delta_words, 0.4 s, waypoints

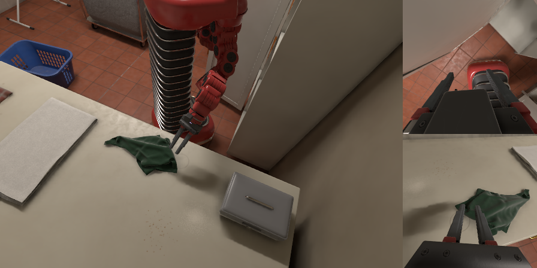R -15 754 394, -47 69 -55, -76 0 65, 24. L 335 1053 1437, 0 100 0, 38 0 -92, 80. Camera 1750, 10 84 53, 99 -12 0

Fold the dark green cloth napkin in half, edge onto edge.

R left 17 down 68 near 6 tipnear 1 cw 15 tipleft 1 L right 0
